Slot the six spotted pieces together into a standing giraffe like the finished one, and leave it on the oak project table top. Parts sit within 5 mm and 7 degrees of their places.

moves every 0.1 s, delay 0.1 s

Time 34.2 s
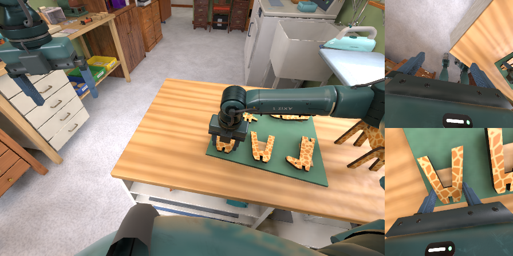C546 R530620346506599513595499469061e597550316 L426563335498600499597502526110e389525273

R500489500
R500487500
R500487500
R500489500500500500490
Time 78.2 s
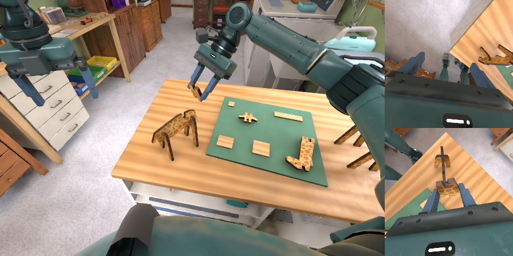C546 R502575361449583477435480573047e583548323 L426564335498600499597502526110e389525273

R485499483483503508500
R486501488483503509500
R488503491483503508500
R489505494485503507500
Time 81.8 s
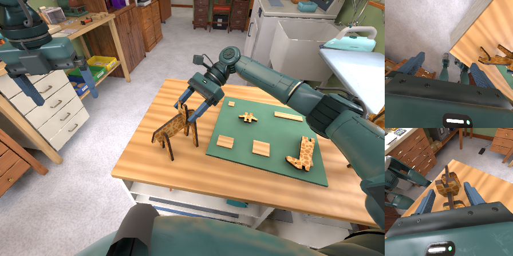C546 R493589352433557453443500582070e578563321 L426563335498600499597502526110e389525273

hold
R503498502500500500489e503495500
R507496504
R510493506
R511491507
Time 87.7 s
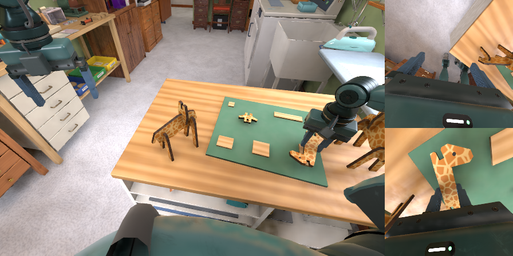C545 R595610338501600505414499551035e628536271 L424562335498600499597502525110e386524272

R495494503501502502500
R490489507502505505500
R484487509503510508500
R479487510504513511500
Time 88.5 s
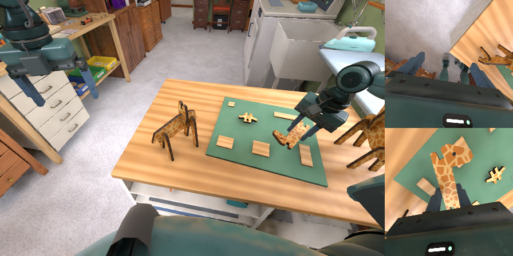C545 R580600345481597511433479571035e627537273 L424562335498600499597502525110e386524272

R456469510497512514500
R454467508496512514500
R452468506496512514500
R452470505496512514500e492504519
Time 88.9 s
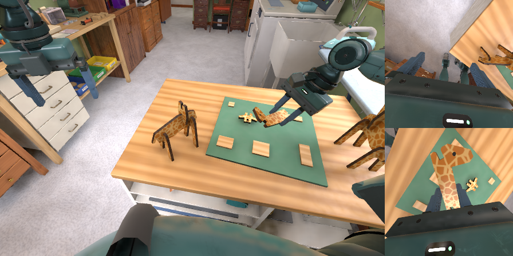C545 R560586349463592512453471583035e624540280 L424562335498600499597502525110e386524272

R452471503496512514500e491501519
R452471502496513513500
R452474501496513513500
R454476501496512514500
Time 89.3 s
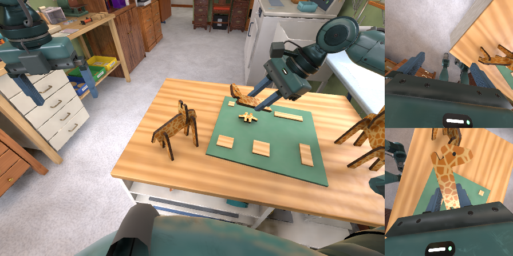C546 R542574351448584515476469592035e623543289 L426563335498600499597502526110e389525273

R458477500496512514500
R462478499496513514500
R464481498497513514500
R467484498497513514500
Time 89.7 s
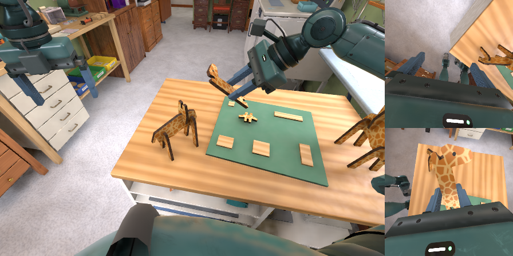C546 R524565350435573521500472596035e618544296 L426563335498600499597502526110e389525273

R469486498498513514500
R472487499498513514500
R475488499499513514500
R478490501499514514500
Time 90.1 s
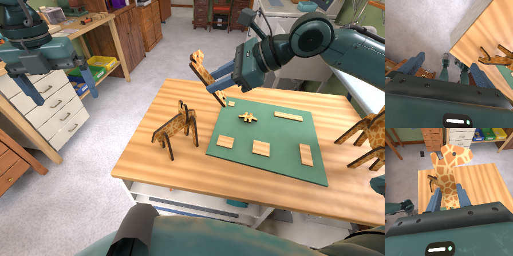C546 R511559350427560533524478595035e616546299 L426563335498600499597502526110e389525273

R482491502499513514500
R484492503500513514500
R486491505500513514500
R487491507500513514500
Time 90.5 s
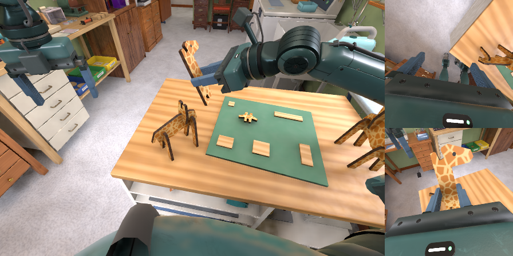C546 R503555351424544548546486587035e614548301 L426563335498600499597502526110e389525273

R489493508500513513500
R491496508500513514500
R493498508500513514500e490519505
R494499506501513514500
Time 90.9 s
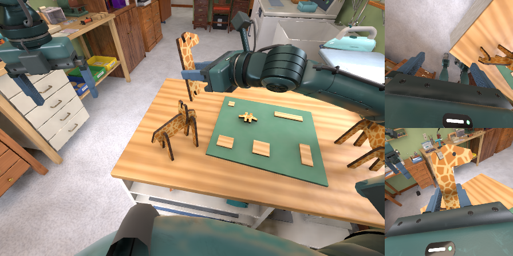C546 R499553354427529562564498577035e610554304 L426563335498600499597502526110e389525273

R496501505501513515500
R498504504501512515500
R499508503501511514500
R500511502501511513500
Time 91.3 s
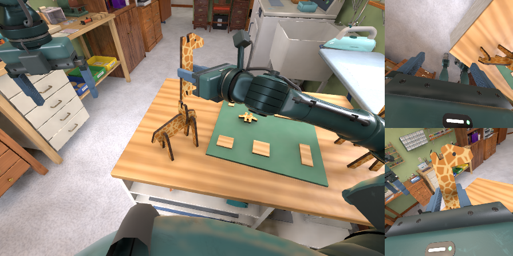C546 R497554356435513575576512564035e605566304 L426563335498600499597502526110e389525273

R500510501501508509500
R500508500501505505500
R501504500
R501502500500501501500
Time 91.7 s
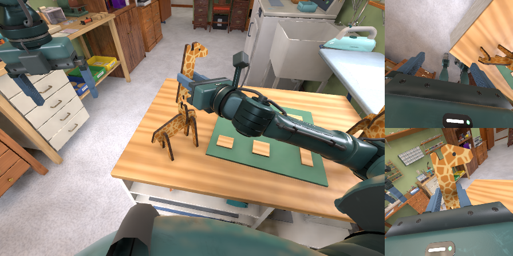C546 R497558356442505581580521556035e600578301 L426563335498600499597502526110e389525273

R500500500
hold
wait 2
R500501500
R500503500
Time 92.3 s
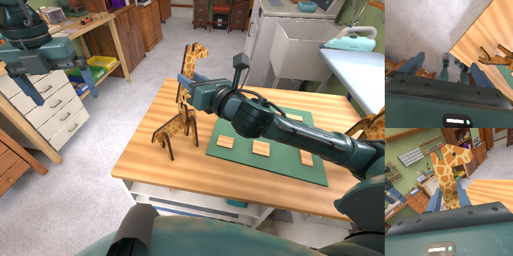C546 R497558356442505581580522556035e600579301 L426563335498600499597502526110e389525273

R501504499
R501505499
R500506499
R500508500
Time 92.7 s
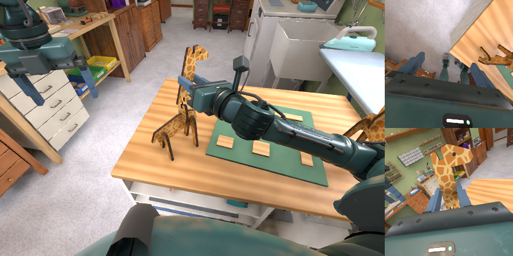C546 R497560355442505581580522556035e600579300 L426563335498600499597502526110e389525273

R500509500
R500509500
R500508500
R500507500
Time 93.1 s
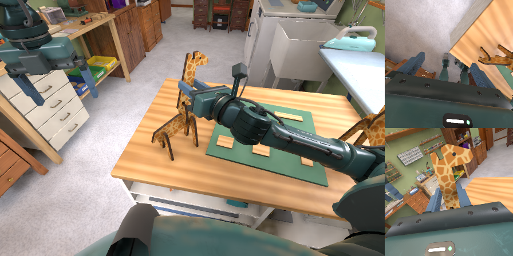C546 R497564355442505581580521556035e600581298 L426563335498600499597502526110e389525273

R500508501
R500510501e502500497
R500509500e502500497
R500508499
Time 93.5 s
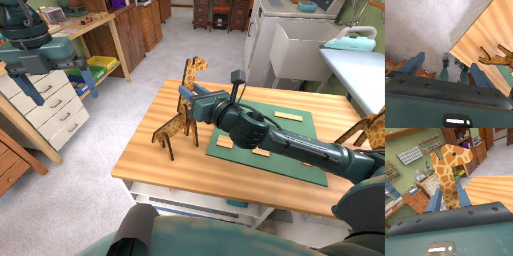C546 R497567356442505581580522556035e601582296 L426563335498600499597502526110e389525273

R500506499
R500503500
R500501500
hold
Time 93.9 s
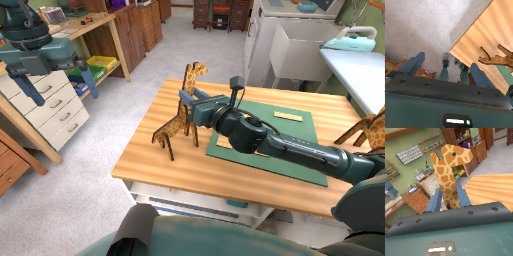C545 R495569355442505582580522556035e599582294 L424562335498600499597502525110e386524272

hold
R500500500500500499523
hold
R500500500500500500500
hold
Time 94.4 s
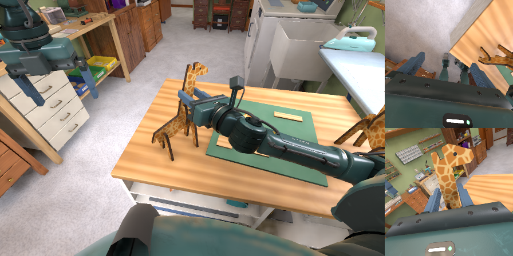C545 R495569355442505582580521556050e599582294 L424562335498600499597502525110e386524272

hold
hold
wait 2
R502501497500500500539
R505501493
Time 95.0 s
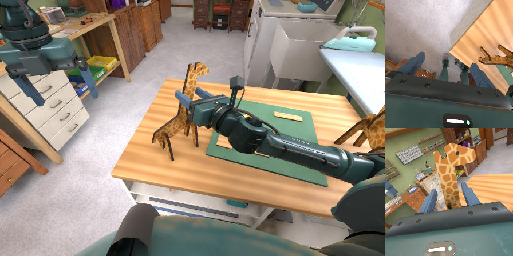C545 R495569355442505581580521556058e599582294 L424562335498600499597502525110e386524272

R507500489
R509499487
R512498488
R514498490499500499500
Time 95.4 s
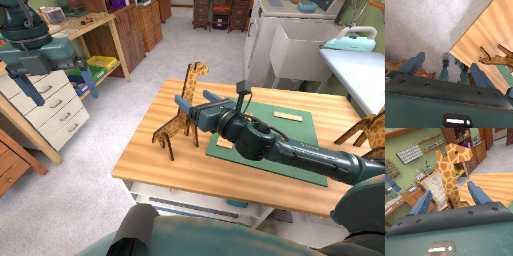C545 R499569350442505581580521556091e602581291 L424562335498600499597502525110e386524272

R517500496496500494500
R521504502492500489500
R523507506490500486500
R524510509488499485500
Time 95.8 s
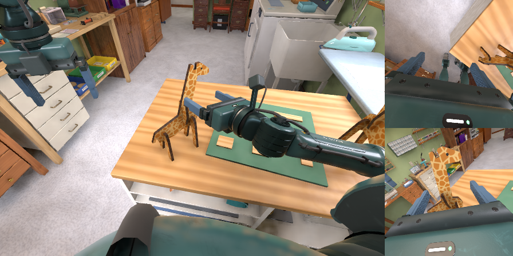C545 R507569349444518581583516554097e610572290 L424562335498600499597502525110e386524272

R525512512488499484500
R527514515488499484500
R528515517488498485500
R528514518487498485500
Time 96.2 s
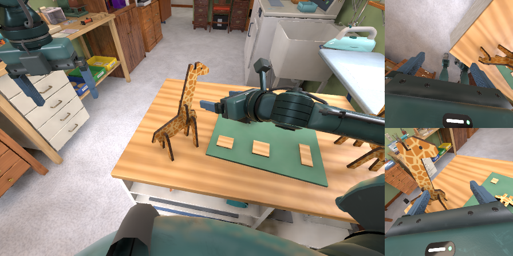C545 R520575355451547573584505554097e617555290 L424562335498600499597502525110e386524272

R529515519487498485500
R529517519487497485500
R529519521487497485500
R527519522488496486500
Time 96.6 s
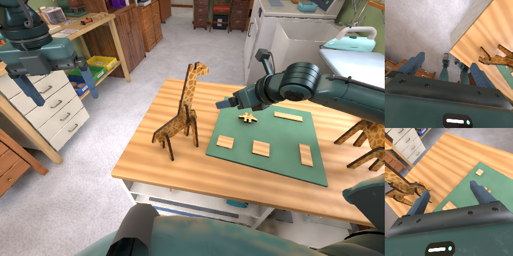C545 R531581363460568562583497556097e617552291 L424562335498600499597502525110e386524272

R524518519490494486500
R521515515493491485500
R513509509498488486500
R505503503503483488500
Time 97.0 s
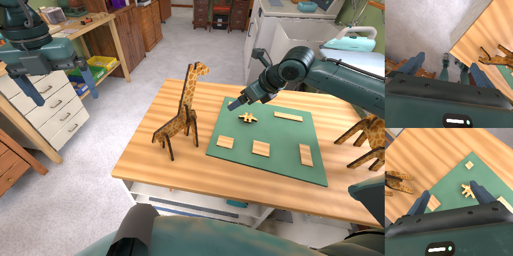C545 R541588371470582548574488566097e614552296 L424562335498600499597502525110e386524272

R500501500509472484500
R500500500514461478500
R500500500516456475500
R500500500517454475500e502493500
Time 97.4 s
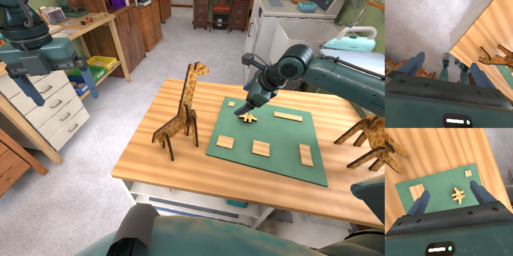C545 R541589371471583547530461587097e613552297 L424562335498600499597502525110e386524272

R500500500517454475500
R500499500516455475500
R500500500516455474500
R500501500515457476500
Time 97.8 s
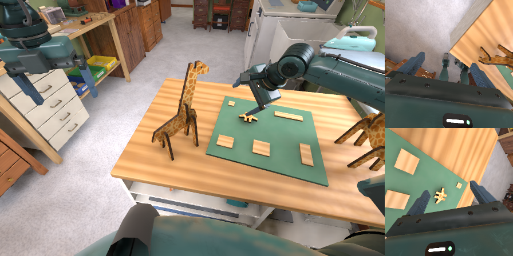C546 R543589372470583547454444569097e616550298 L426563335498600499597502526110e389525273

R503503502509467481500
R508506506502479485500
R515514512495488487500
R521521515489493488500
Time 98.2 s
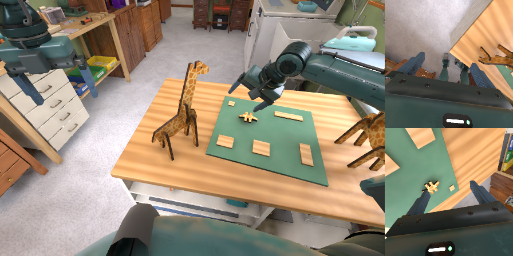C546 R545591374473587542417457535097e615550299 L426563335498600499597502526110e389525273

R522524516486495488500
R519524514486495487500
R515525510486495487500
R513525508487496488500
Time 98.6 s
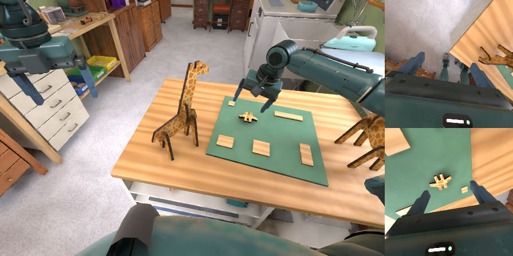C546 R553602380487597522408480534097e607552307 L426563335498600499597502526110e389525273

R510524505489497490500
R507520503492497493500
R504513501495498496500
R502507500
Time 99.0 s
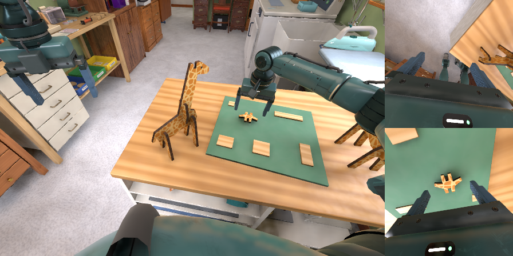C546 R557611382499600506405498531097e597554314 L426563335498600499597502526110e389525273

hold
hold
hold
R500503499
R500507498
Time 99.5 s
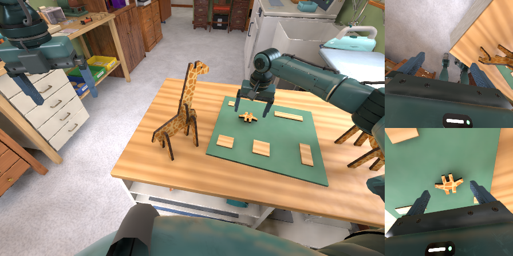C546 R557612382500600505405498531097e596555315 L426563335498600499597502526110e389525273

R499510498
R499511499e499500500
R499511499
R500510500
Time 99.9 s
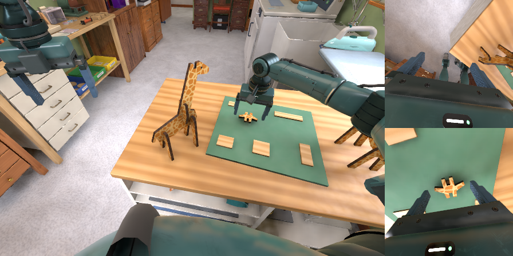C546 R557617382500600505405498531097e596556315 L426563335498600499597502526110e389525273

R500508500
R500505501
hold
hold
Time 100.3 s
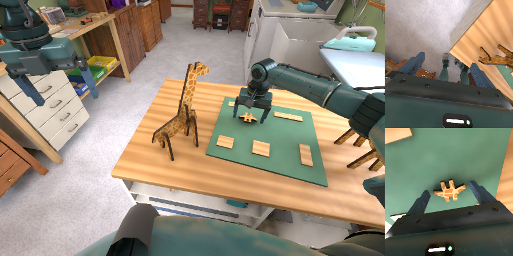C546 R557620382500600505405498531097e596557314 L426564335498600499597502526110e389525273

hold
R500500500500500500460
R500500500500500500460
R500500500500500500460
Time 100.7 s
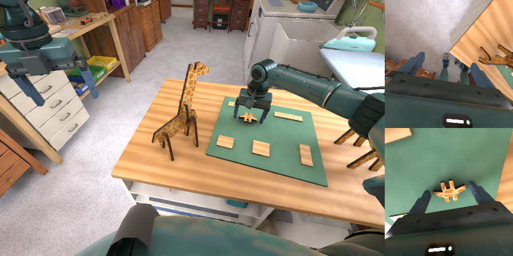C546 R557621382500600505405498531088e596558315 L426564335498600499597502526110e389525273

R500500500500500500460
R500500500500500500460
R500500500500500500490
R500498500500500500490
R499496500500500500490
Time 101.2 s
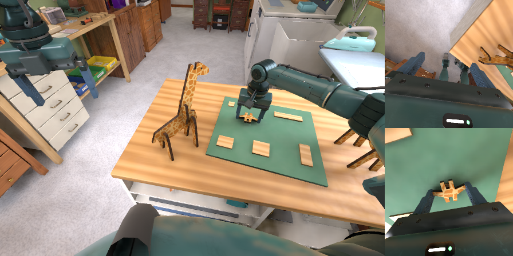C546 R557621382500600505405498531075e596558315 L426564335498600499597502526110e389525273

R499492500
R500489499
R500487499
R500487500
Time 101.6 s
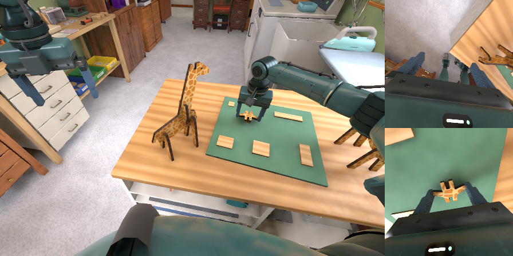C546 R557617381500600505405498531075e596557314 L426564335498600499597502526110e389525273

R500489501
R500493500
R500496500
hold
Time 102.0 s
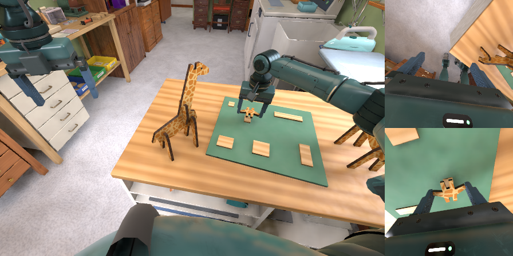C546 R557613381500600505405498531075e597555315 L426564335498600499597502526110e389525273

hold
R499500500
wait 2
R497489500499502502500
R493477500498504505500
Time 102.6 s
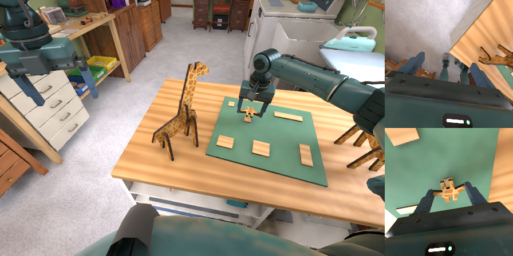C546 R557613381500600505405498531075e597555315 L426564335498600499597502526110e389525273

R487470500497507509500
R483470501497510513500
R478469502496511515500
R475469502495510515500
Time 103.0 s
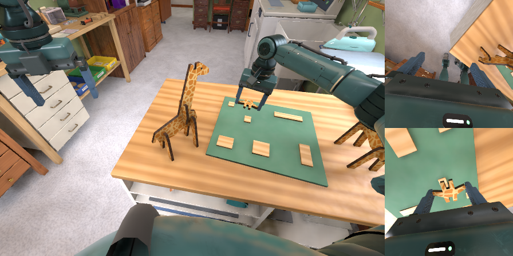C546 R551599382485599502411485543075e596552316 L426564335498600499597502526110e389525273

R472466503495509515500
R469463504494509516500
R466460503493508516500e485489510
R464458502491507515500
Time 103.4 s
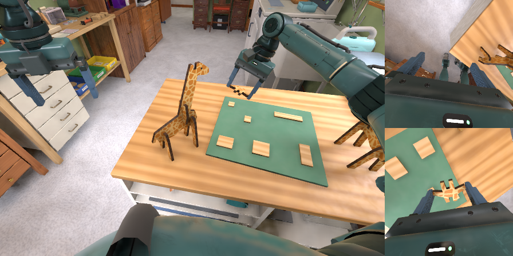C546 R538584383462592497423470557075e590548319 L426563335498600499597502526110e389525273

R464458499490506514500
R466460496489505514500
R470460494488504514500
R473462491487504514500
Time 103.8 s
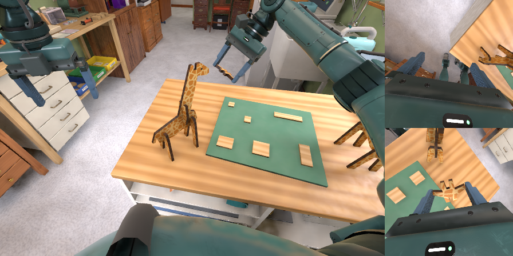C545 R521564381443581488436465568075e579543323 L424562335498600499597502525110e386524272

R475464489486503513500
R476467488486502512500
R477469486486501512500
R478471484485500512500e492498502
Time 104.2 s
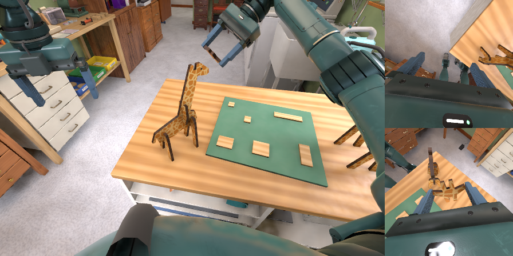C545 R510549377428565475445469578075e573541325 L424562335498600499597502525110e386524272

R482474483485500512500
R485476482485499511500
R488480482484498511500
R490484482484498511500
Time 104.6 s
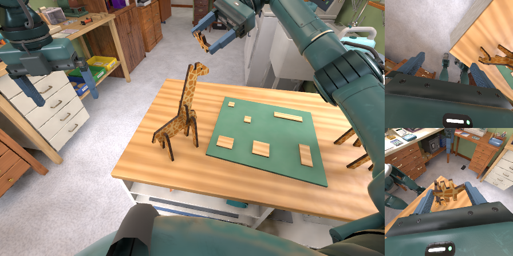C545 R502538369419544462449478583075e571543325 L424562335498600499597502525110e386524272

R492489483484498510500
R495492484484497510500
R496496486484496511500
R497501487485496510500
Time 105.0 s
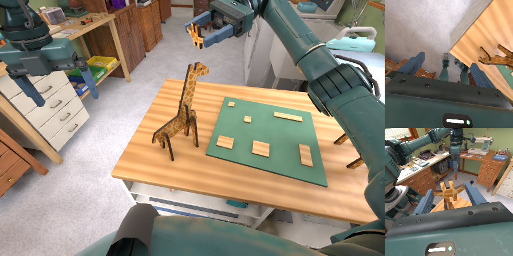C545 R499534363416524452449490585075e572549324 L424562335498600499597502525110e386524272

R498509489488496508500
R499514492491497506500
R499513496e503511496
R499509498498499501500e504505498
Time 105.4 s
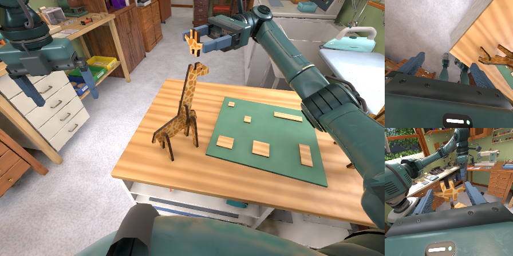C545 R499537358416504445445499584075e572558322 L424562335498600499597502525110e386524272

R500505499e502502499
hold
hold
hold
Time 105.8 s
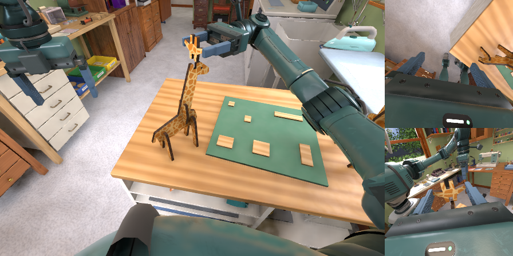C546 R501540358417502444444500583075e575560323 L426563335498600499597502526110e389525273

R500501500
R500502500
R499504500
R499505500500499500500
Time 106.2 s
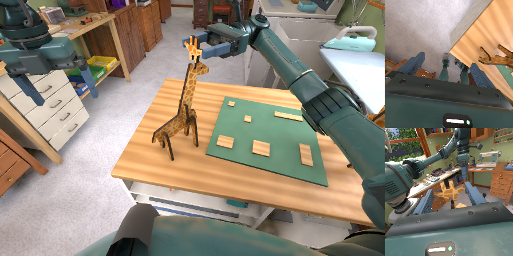C546 R500541358417502444444500583075e575561323 L426563335498600499597502526110e389525273

R500506499
R500507499
R500509500
R499510500
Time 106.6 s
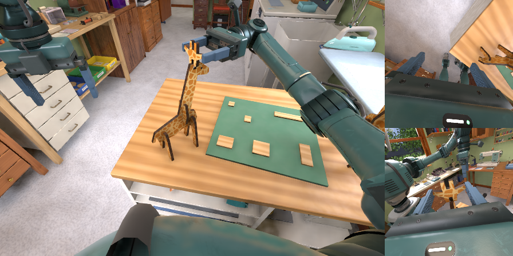C546 R500544358418502443443500582075e575562322 L426563335498600499597502526110e389525273

R499510500
R499509499
R500509499
R500508500
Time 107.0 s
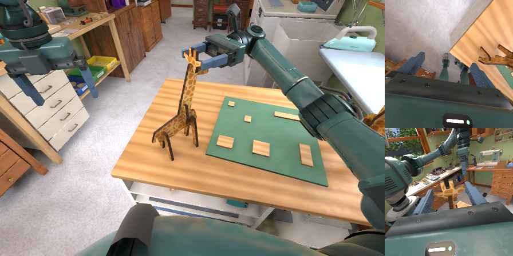C546 R500548358418502443443500582075e574564322 L426563335498600499597502526110e389525273

R500506501
R500504500
hold
hold
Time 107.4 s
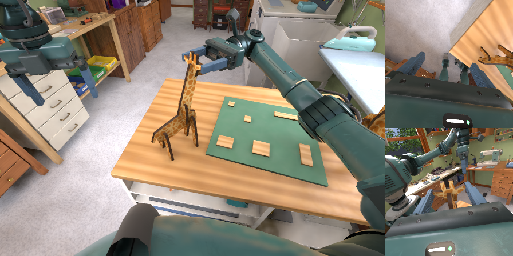C546 R500550358418502443443500582075e574565321 L426563335498600499597502526110e389525273

hold
R499502501500500500523
hold
hold
hold
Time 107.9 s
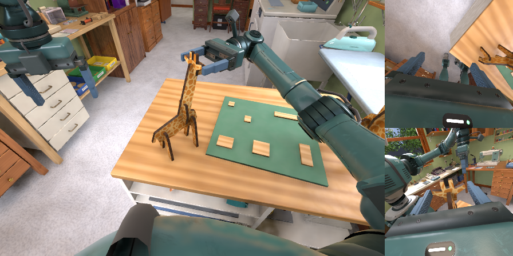C546 R500551358418501443443500582089e574565321 L426563335498600499597502526110e389525273

hold
hold
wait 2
R504500502
R507499505
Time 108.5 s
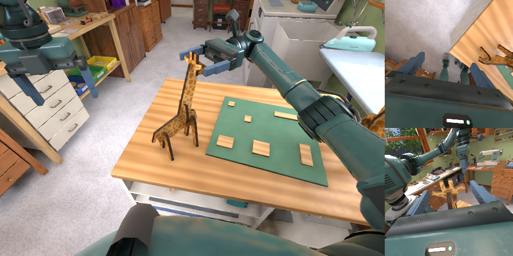C546 R500550358418502443443500582098e574565321 L426563335498600499597502526110e389525273

R510499507
R511500509501500499500
R512499510502502498500
R512496508503504497500
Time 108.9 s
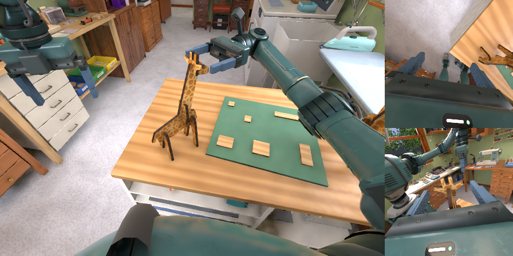C546 R504550361417503444444499583098e574563322 L426563335498600499597502526110e389525273

R510491505506508495500
R507485502510511493500
R502479498511512491500e528486493
R497474494511512490500e526483494
